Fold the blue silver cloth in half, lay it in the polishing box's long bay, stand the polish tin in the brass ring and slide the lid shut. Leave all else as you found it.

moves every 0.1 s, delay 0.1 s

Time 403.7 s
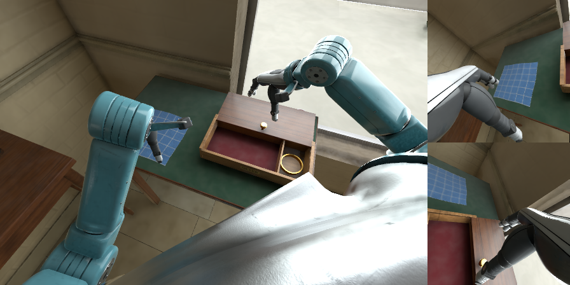C557 R534600350500600500453500588096t515488623i521606624m504606625e602580293 L456598316500600500547500411096t515512623i521394624m504394625e438598248 E472557

hold
B501502497
B503506489
B505511478
B508516467
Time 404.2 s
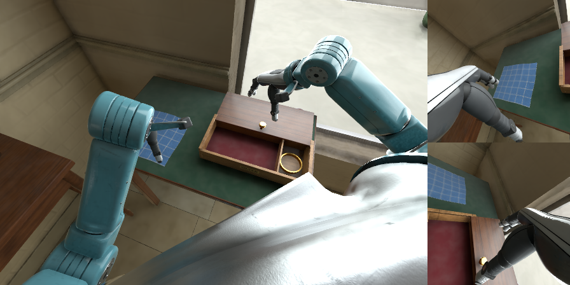C557 R533600350500600500453500588096t515488623i521606624m504606625e602580294 L456598316500600500546500411096t515512623i521394624m504394625e438598247 E472557

B511521457
B513526448
B515530440
B517533434
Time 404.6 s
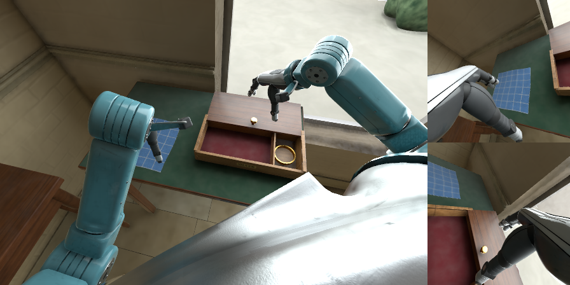C557 R533600350500600500453500588096t515488623i521606624m504606625e602580295 L456598316500600500547500411096t515512623i521394624m504394625e439598247 E472557

B519535429
B520537426
B521538424
B521538423
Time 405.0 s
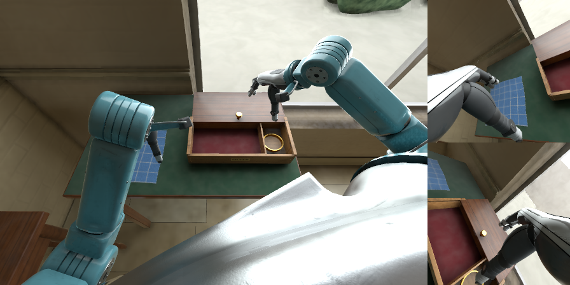C557 R533600350500600500453500588096t515488623i521606624m504606625e602580296 L456598316500600500547500411096t515512623i521394624m504394625e440598246 E472557

B520537424
B519535427
B518533432
B516531437
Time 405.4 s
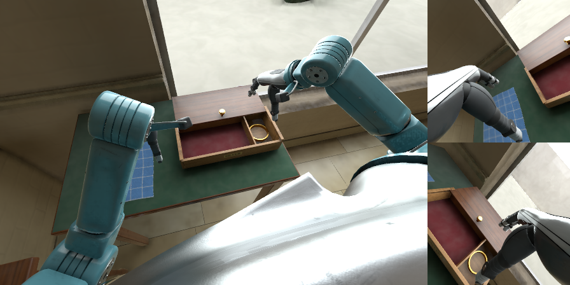C557 R534600350500600500453500588096t515488623i521606624m504606625e602580295 L456598316500600500547500411096t515512623i521394624m504394625e440598247 E472557

B514528445
B512523453
B509518463
B506514473
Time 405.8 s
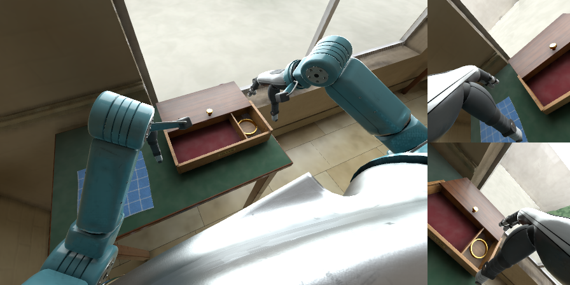C557 R534600350500600500453500588096t515488623i521606624m504606625e602580294 L456598316500600500546500411096t515512623i521394624m504394625e439598247 E472557

B504509483
hold
hold
hold
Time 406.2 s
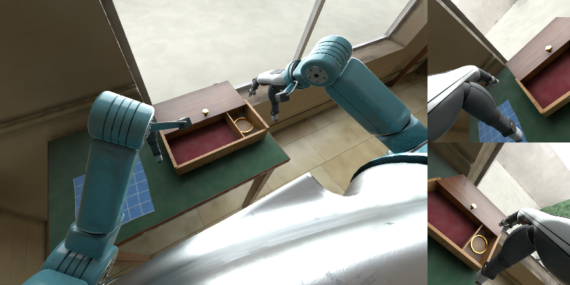C557 R534600350500600500453500588096t515488623i521606624m504606625e602580293 L456598316500600500546500411096t515512623i521394624m504394625e438598248 E472557

hold
hold
hold
hold
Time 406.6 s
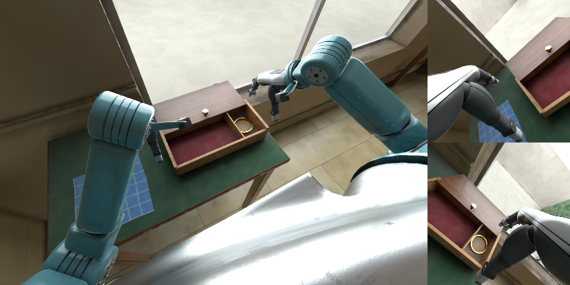C557 R534600350500600500453500588096t515488623i521606624m504606625e602580293 L456598316500600500546500411096t515512623i521394624m504394625e438598248 E472557

E503500
E522500
E551500
E580500
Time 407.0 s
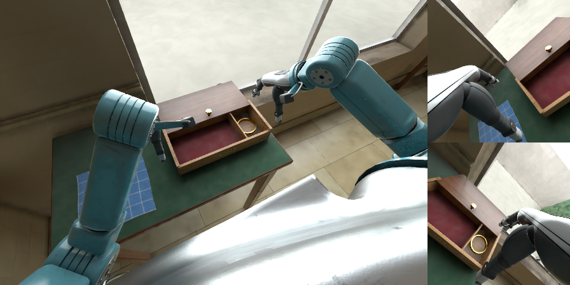C557 R539600348500600500458500591096t515488623i521606624m504606625e605580288 L460598318500600500542500409096t515512623i521394624m504394625e439598251 E475557

E593500
E585500
E557500
hold
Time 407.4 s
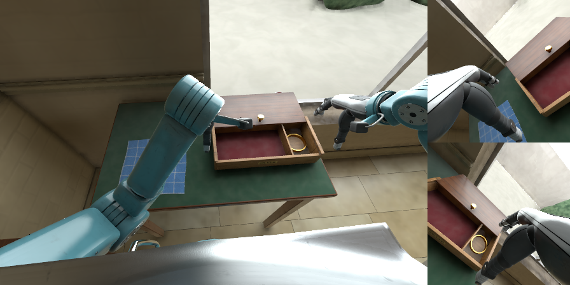C557 R578600325500600500493500600096t515488623i521606624m504606625e618580245 L494598325500600500506500400096t515512623i521394624m504394625e450598270 E496557

hold
hold
hold
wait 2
R493500501t500502501i500498501m500498500 L494500501t500498501i500502501m500502500
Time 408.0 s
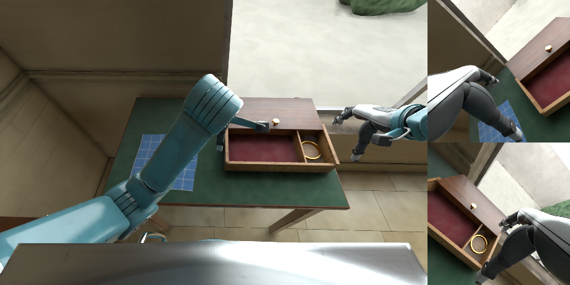C557 R584600319500600500500500600096t515488623i521606624m504606625e618580237 L500598325500600500500500400096t515512623i521394624m504394625e452598273 E500557

R485500502t500507501i500493501m500492500 L487500501t500493501i500507501m500508500
R478500503t500511501i500489501m500488500 L481500502t500489501i500511501m500512500
R475501503t500512500i500487500m500488500 L479501503t500488500i500513500m500512500
R472502504t500512500i500489500m500488500 L477502503t500488500i500511500m500512500e480503500
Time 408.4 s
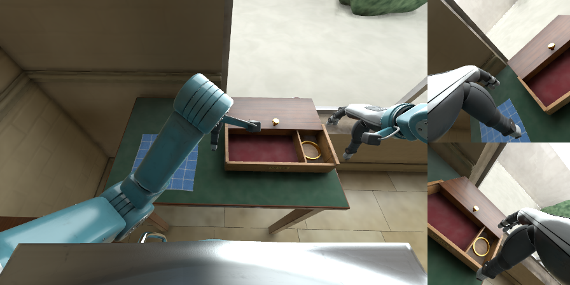C557 R579600320500600500500500600089t515495624i521598626m504599625e617581240 L495598325500600500500500400089t515505624i521402626m504401625e449599273 E500557

R469503505t500512500i500489500m500488500 L475502502t500488500i500511500m500512500e474502503
R467502505t500512500i500489500m500488500 L472502503t500488500i500511500m500512500e473502501
R465502505t500505500i500497500m500499500 L471503504500501500500t500495500i500503500m500501500e470500501
R463503506500501500500t501515499i500491499m500497499 L471504504t500485499i500509499m500503499e463497503
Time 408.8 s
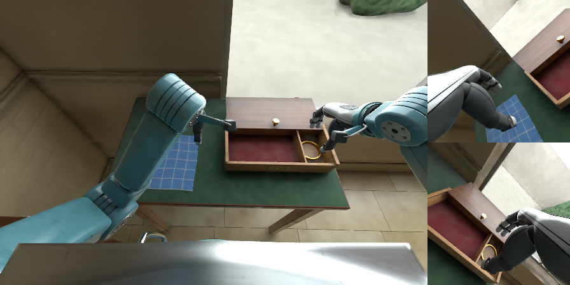C557 R566601322500600500500500600060t515509624i521584625m504584625e611586250 L485599326500600500500500400060t515491624i521416625m504416625e439600273 E500557

R461505507t500502500i500497500m500497500 L470505503t500497500i500503500m500503500e458494503
R459506507t500507500i500494500m500495500 L469506504t500493500i500506500m500505500e463496497
R458507506t499497500i500501500 L468507504t500504500i500499500e470500491
R457508505i500501500 L469508503t500503500i500499500e473502487
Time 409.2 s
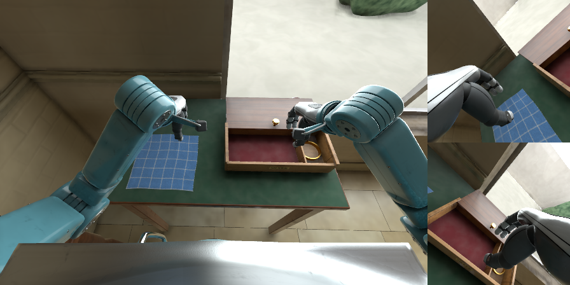C557 R550603324500600500501500600047t516517624i521578625m504581625e599592261 L472601328500600500499500400047t515483624i521422625m504419625e424598273 E500557

R455508505t500497500 L469509502
R454509506 L469509503
R455510506 L470510504
R456511505 L472512504
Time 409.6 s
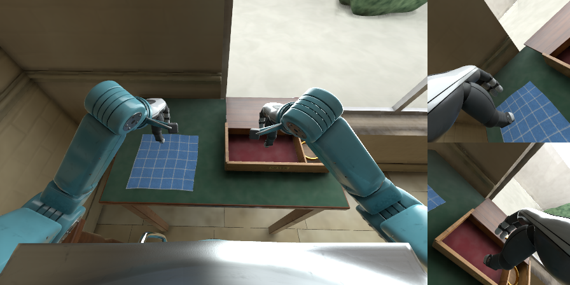C557 R531607327500600500501500600049t515515624i521579625m504579625e584596270 L459605329500600500499500400049t515485624i521421625m504421625e412599267 E500557

R456512504 L474513504
R456512505 L476513503
R456513505 L477513503
R456516505 L478515503
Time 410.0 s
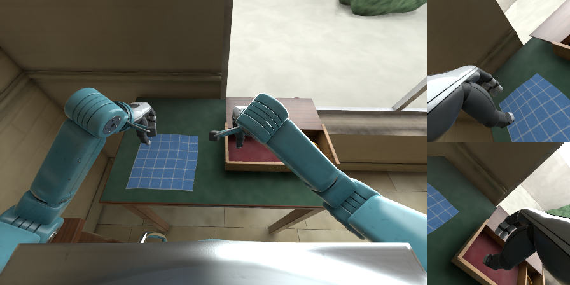C557 R512612329501600500501500600049t515515624i521579625m504579625e568598274 L448610331500600500499500400050t515486624i521421625m504421625e404598261 E500557

R455519504 L480517503
R455522504e468498502 L481520503
R456523503e470496503 L482523503
R462524503e478494506 L483525503
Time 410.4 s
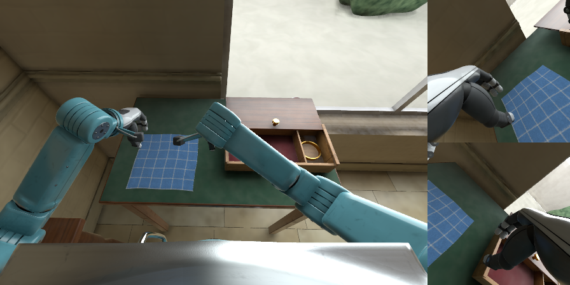C557 R493619331501600500501500600049t515515624i521579625m504579625e553598276 L439617332500600500499500400050t515486624i521421625m504421625e398598254 E500557

R469525503e486491510 L485526503
R479524502e492491510 L487526502
R486523501e496493508 L488526501
R490522501e498494507 L489525501
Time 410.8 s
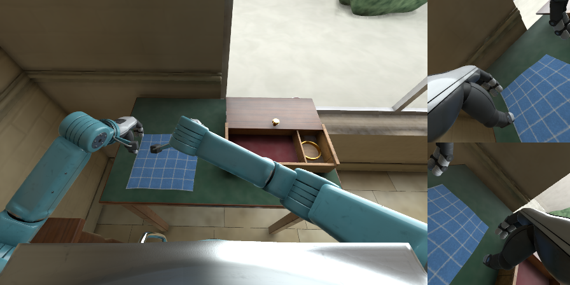C557 R479630332501600500501500600049t515515624i521579625m504579625e546595279 L432628333500600500499500400050t515486624i521421625m504421625e396598248 E500557

R492521501e498494506 L491524501
R494519501e498494506 L493522501
R495518500e499495506 L495520501
R497515501e500496505 L496516501
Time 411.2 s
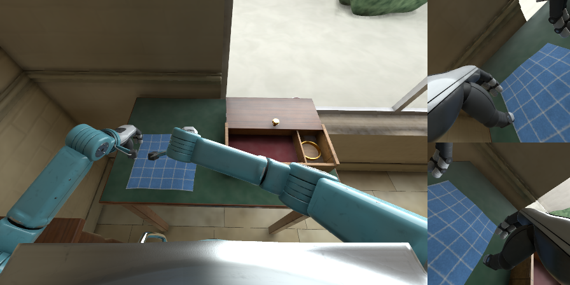C557 R475639332501600500501500600049t515515624i521579625m504579625e544592282 L428638334500600500499500400050t515486624i521421625m504421625e395598245 E500557

R499512500e500497503 L496513500
R500507500e500498501 L498508500
hold
hold
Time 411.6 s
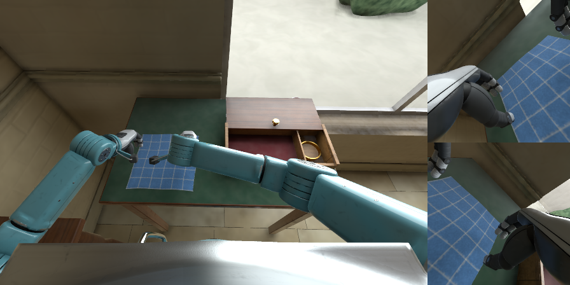C557 R475644333500600500501500600049t515515624i521579625m504579625e544591283 L427644334500600500499500400050t515486624i521421625m504421625e396599244 E500557

hold
R500504500 L500503500
R499508500e499498503 L500507501500501500500
R499511501e499495506 L500511501
R499513502e499494506 L500513501
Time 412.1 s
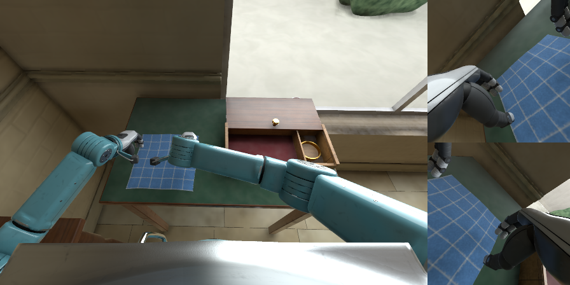C557 R474646332500600500501500600049t515515624i521579625m504579625e544590284 L427645334500600500499500400050t515486624i521421625m504421625e396599244 E500557

R499515501500501501500e497494505 L499515501
R499515500 L499515501
R499512501 L499513501
R499510500 L500510500
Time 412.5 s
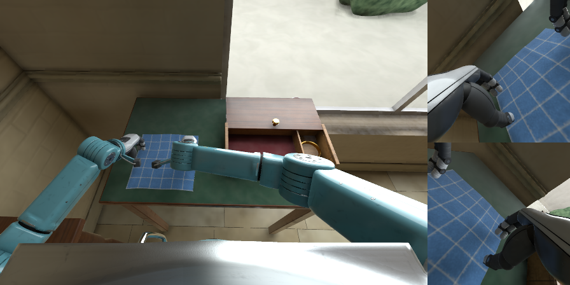C557 R474652333500600500502500600049t515515624i521579625m504579625e543588285 L427651335500600500498500400050t515486624i521421625m504421625e397600243 E500557

L500506500
R500502500
hold
hold
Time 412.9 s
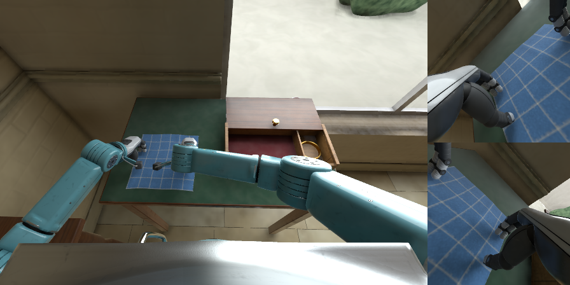C557 R474654333500600500502500600049t515515624i521579625m504579625e542589285 L426654335500600500498500400050t515486624i521421625m504421625e398600243 E500557

hold
R500501500 L500501500
R500503500 L500502500
R500504500 L500503500
R500504500 L500504500
R500503500 L500504500
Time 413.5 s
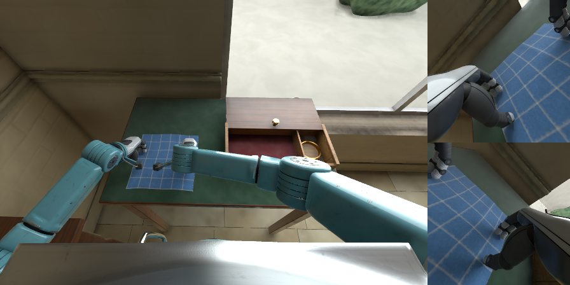C557 R474655333499600500502500600049t515515624i521579625m504579625e541589284 L426655335500600500498500400050t515486624i521421625m504421625e398601243 E500557

R500503500 L500503500
R500504500 L500504500
hold
Li500499500
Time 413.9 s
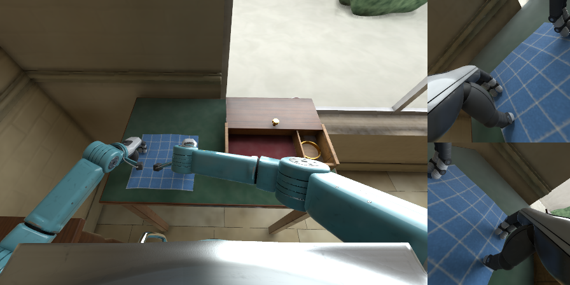C557 R474656333499600500502500600049t515514624i521579625m504579625e541589284 L426656335500600501498501400050t515486624i521422625m504421625e399601244 E500557

hold
Lm500499501
hold
Rm500501501 Li500498501
Lt500499501
Rt500503500i500498500m500498501 Lt500497500i500502500m500502500
Rt500505500i500495500m500495500 Lt500495500i500505500m500505500
R500503499 Lt500495500i500506500
Rt500505500i500495500m500495500 Lt500495500m500505500
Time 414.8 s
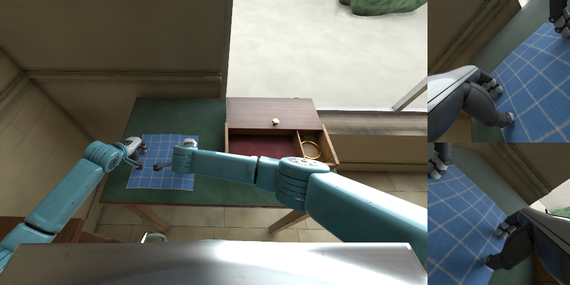C557 R474656333499600501502499600046t515516624i521576625m504578625e541589284 L426656336500600501498501400047t515485624i521423626m504423625e399601243 E500557

Ri500495500m500495500 Lt500495500i500506500m500505500
R501503500t501504500i500495500m500495500 Lt500495500i500507500m500505500
Rt501505500i500495500m500495500 Li500507500m500505500
Ri500495500m500495500 Lt500495500i500508499m500505500
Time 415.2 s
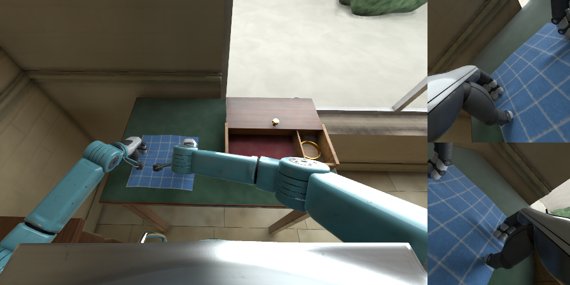C557 R473656333499600500502500600039t515517624i521570625m504573625e541589284 L426656336500600501498501400038t515481625i521427626m504429625e399601244 E500557

R501504500i500495500m500495500 Lt500495500i500503499m500505500
Rt500506500i500495500m500495500 Lt500495500m500505500
R501503501i500495500m500495500 Lt500494500m500505500
R501503501t500506500i500495500m500495500 L499505499499500500500t500494500m500505500
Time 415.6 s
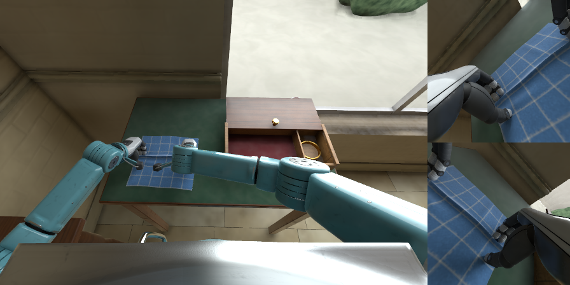C557 R473656333499600500502500600032t515519625i521565626m504568625e541589284 L427656335500600500498500400030t515477625i521430625m504435625e399601244 E500557

Rt501501500i500494500m500495500 L499504500t500493500m500505500
Ri500494500m500495500 L499504500t501492499m500505500
R501504501i500494499m500495500 Lt501491499m500505500
Ri500493499m500495500 Lm500505500
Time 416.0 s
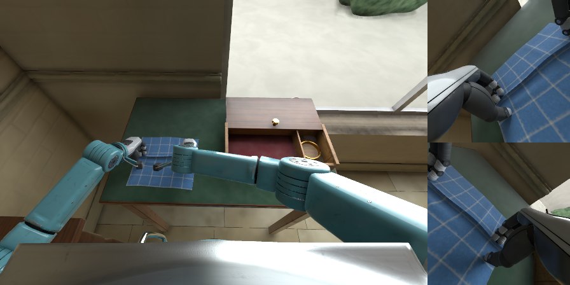C557 R473656333499600500502500600026t515519625i521560626m504562625e541589284 L427656335500600500498500400024t515474625i521430625m504440625e399601244 E500557

Ri500493499m500495500 L499503499t500494500m500505500
R501503500m500495500 Lt500495500m500505500
Ri500496500m500495500 L499504499t500495500m500499500
Ri500496500m500495500 Lt500494499
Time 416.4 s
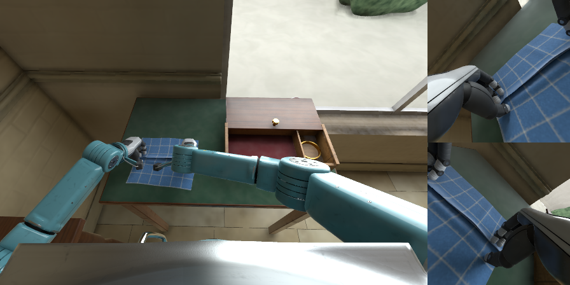C557 R474656333499600500502500600020t515519625i521553625m504557625e541589284 L427656335500600500498500400016t515468625i521430625m504444626e399601244 E500557

Ri500496500m500495500
Ri500495499m500495500 Lt500495498i500502499m500503499
Rm500495500 Lt500491497i500505499m500505499
Rm500495500 Lt501490497i500506499m500506499
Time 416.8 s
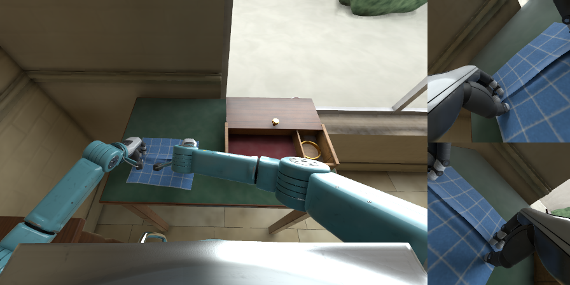C557 R474656333499600500502500600015t515519625i521548625m504551625e541589284 L427656335500600500498500400013t516465624i521431625m504442625e399601244 E500557

Rt500510499m500499499
Rt501515498i499496499m500499499 Lm500503499
Rt501518497i499494497m501498498 Lt500496499
Rm501497499 Li500501500m500503499
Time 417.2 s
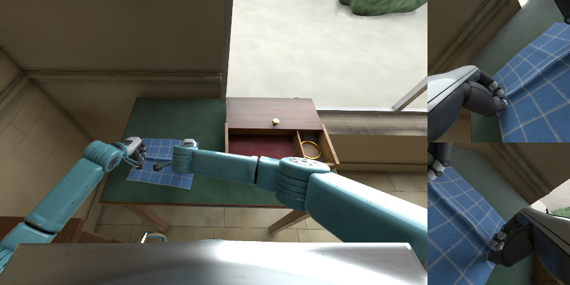C557 R473656333499600500502500600005t515526624i521544624m504549624e541589284 L426656335500600500498500400002t516458623i521436624m504446625e399601244 E500557

hold
Lt500497499m500503499
Li500501500
Rt501514496i499492497m500497499 Lt500491496i500505498m501506498
Rt502524492i498486493m500494497 Lt502482492i500511497m501509497
R501503501t503527490i498484492m500493496 L499504499t502480490i500512496m501510496
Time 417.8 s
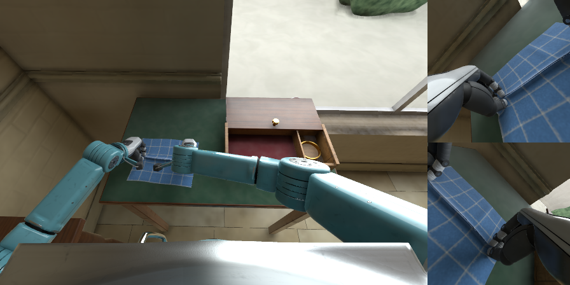C557 R473656333499600500502500600001t515530624i521544623m505546624e541589284 L427656335500600500498500400000t516457622i521438624m504446624e399601244 E500557

Rt503528490m500493497 Lt502480491
Rt503529489m501493496
Rm502494497 Li499510496
Rt503530489 Lt501480490m500510496
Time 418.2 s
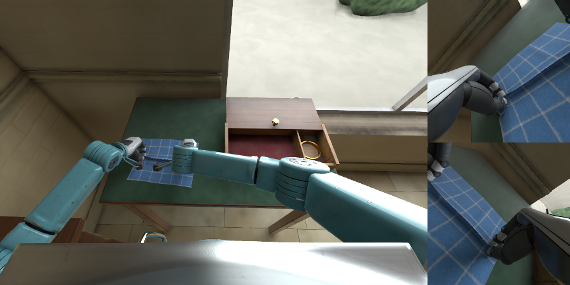C557 R473656333499600500502500600000t515530624i520544623m503544623e541589284 L426656336500600500498500400000t517455622i521441623m504447625e399601244 E500557

hold
hold
L499503499t502479490i499511496m502510496
Ri498484491
hold
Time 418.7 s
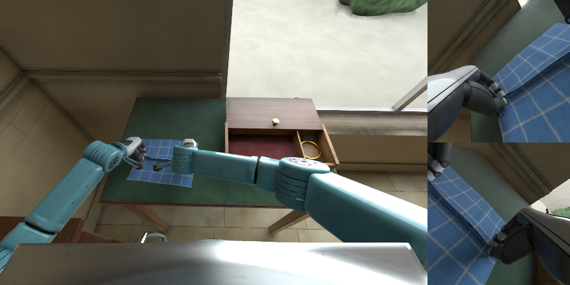C557 R473656333499600500502500600000t515531624i520545624m503544624e541589284 L427656336500600500498500400000t517455622i521441623m503448625e399601244 E500557

R501502501 L500504499m500510495
Li500512496
hold
Lm501510495
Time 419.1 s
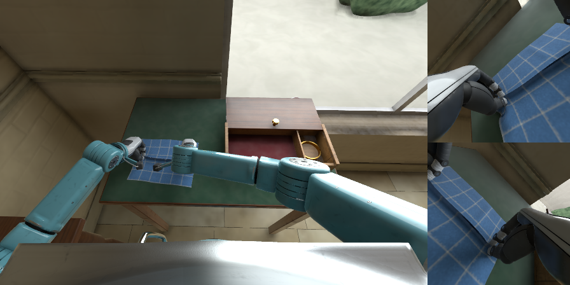C557 R473656333499600500502500600000t515531624i521546624m503544624e541589284 L427656335500600500498500400000t517455622i520441624m504449625e399601244 E500557

Lt501478489i500512495
R502501501 L499502499
R502499501 L499500499
R501496501 L499498499
R501494501 L500495500
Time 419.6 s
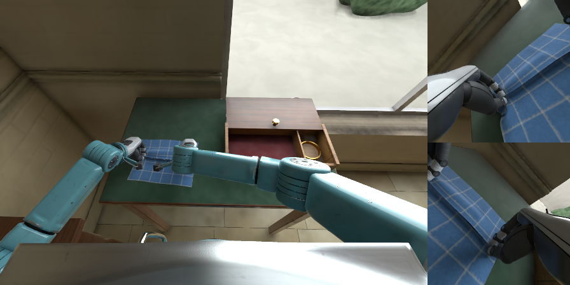C557 R474655333499600500502500600000t515532624i521546624m503544624e541589284 L427656335500600500498500400000t518454622i521440624m503451624e399601243 E500557

R501492500 L500492500i499513495
R501491500 L500490500
R500491500 L500490500
R500491500 L500490500
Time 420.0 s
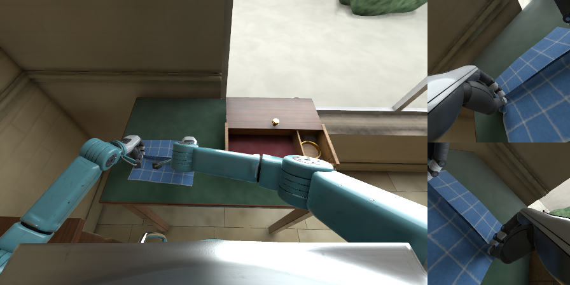C557 R474652333499600500502500600000t515532624i521546624m503544624e542589285 L427652335500600500498500400000t517454622i521440624m503452624e398600243 E500557

R500491500e502495505 L499490500
R500490500e502493507 L500491500
R500490500e502493508 L500491500
R500491500e502493507 L499491500
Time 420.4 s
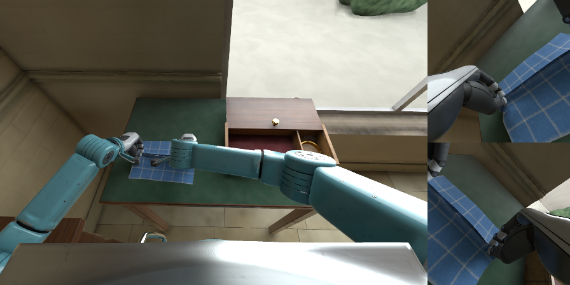C557 R474648333499600500502500600000t515532624i521546624m503544624e543587287 L427648335500600500498500400000t517454622i521440624m503452624e397600244 E500557

R500491501e502494506 L499490500
R500492500 L500491500
R500494500 L500495500
L500498500
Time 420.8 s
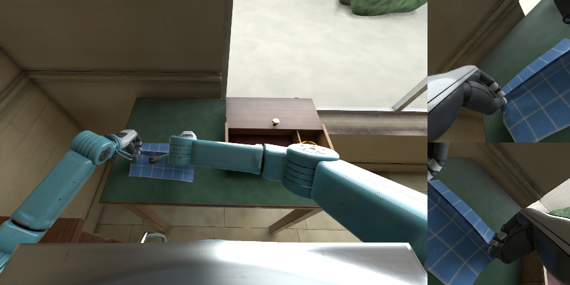C557 R474644333499600500502500600000t515532624i521546624m503544624e544585289 L427644335500600500498500400000t517454622i521440624m503452624e396599244 E500557

hold
hold
R500497500 L500497500
R500493500 L499493500
R500490501 L499489500
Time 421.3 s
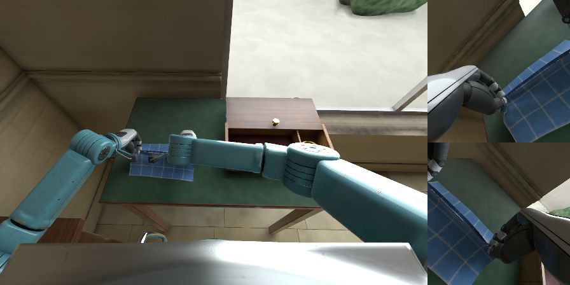C557 R474643333499600500502500600000t515532624i521546624m503544624e544585289 L427643335500600500498500400000t517454622i521440624m503452624e395599244 E500557

R500487501 L500487500
R500485501 L500485500
R500483502e502489509 L499483500
R500482502e502484513 L499481500
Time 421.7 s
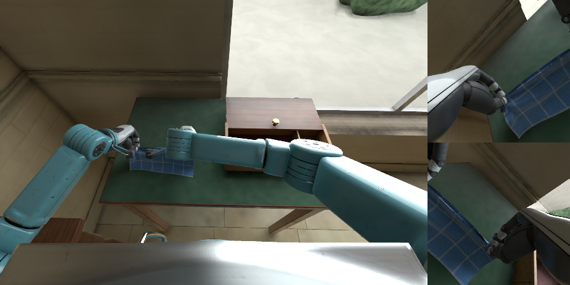C557 R474637333499600500502500600000t515532624i521546624m503544624e545583291 L426637335500600500498500400000t517454622i521440624m503452624e394598245 E500557

R500481501e502486511 L500480500
R501480501 L501479500
R501479501 L502478500
R500478502e501486509 L501478500
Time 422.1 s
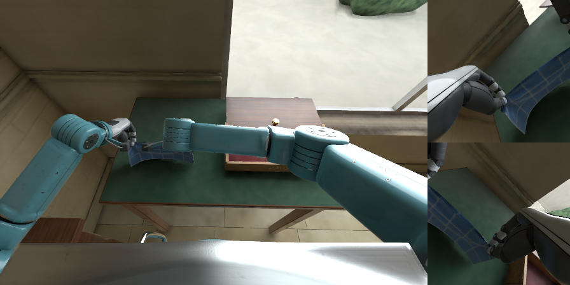C557 R474629334499600500502500600000t515532624i521546624m503544624e546578295 L427628335500600500498500400000t517454622i521440624m503452624e392596247 E500557

R499478502e500481512 L500479499
R499479502500500499500e500483510 L500479499
R500480502e500487507 L501479500
R499480502e500485507 L500481500
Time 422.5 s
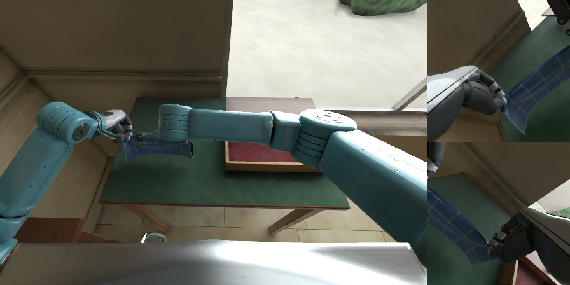C557 R474620335500600500502500600000t515532624i521546624m503544624e547571299 L427619334500600500498500400000t517454622i521440624m503452624e391594250 E500557

R500482501e501482508 L500483500
R500484501e501485507 L500485499
R500485502e500489504 L500486499
R499487501e500491503 L500489500
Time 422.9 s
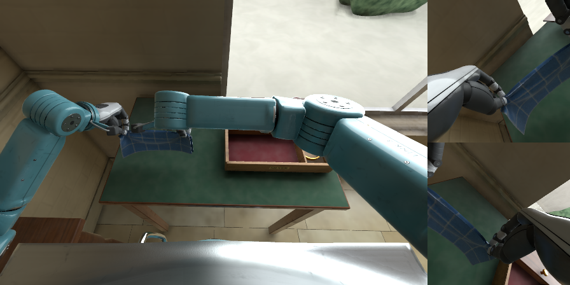C557 R474612336500600500502500600000t515532624i521546624m503544624e547565302 L427612334500600500498500400000t517454622i521440624m503452624e390592253 E500557

R499490500e500490504 L501491500
L501495499
hold
L500500500
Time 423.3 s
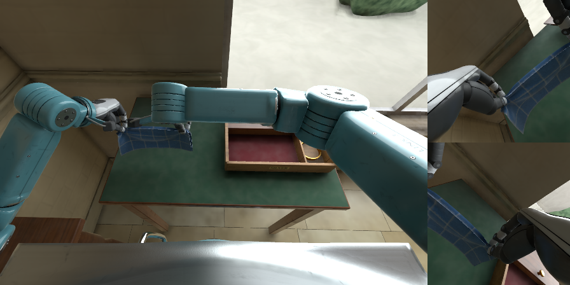C557 R473609336500600500502500600000t515532624i521546624m503544624e546561303 L427609334500600500498500400000t517454622i521440624m503452624e390591255 E500557

hold
hold
hold
hold
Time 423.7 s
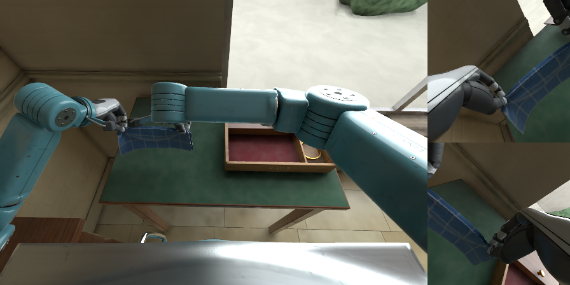C557 R474609336500600500502500600000t515532624i521546624m503544624e546561303 L427609334500600500498500400000t517454622i521440624m503452624e390591255 E500557

hold
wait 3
R506499499 L505500498
R511499497501500500500 L510499497501500500500
R515499495 L515498496
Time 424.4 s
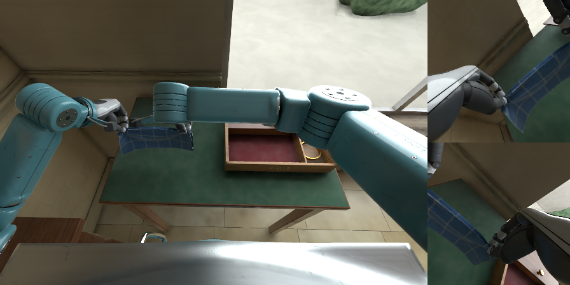C557 R475609335500600500502500600000t515532624i521546624m503544624e548562303 L429609333501600500498500400000t517454622i521440624m503452624e390592255 E500557

R517500495 L517499496
R518500495501500500500 L519500495501500500500
R520501494 L521500495
R522500493501499500500 L523500494501500500500
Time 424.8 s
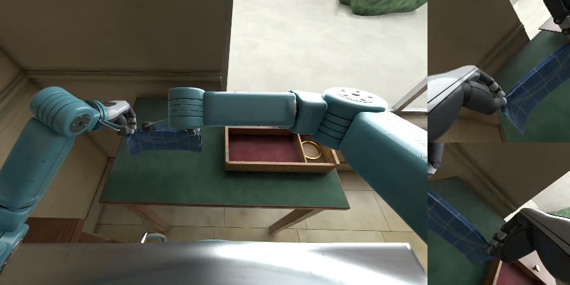C557 R482609333500600502502498600000t515532624i521546624m503544624e554563303 L436609331500600501498501400000t517454622i521440624m503452624e393594256 E500557

R524500493e525498499 L525499494502500500500
R527500493501500500500 L527499493
R529500492 L528499493501500500500
R531500491501500500500 L530500493501500500500
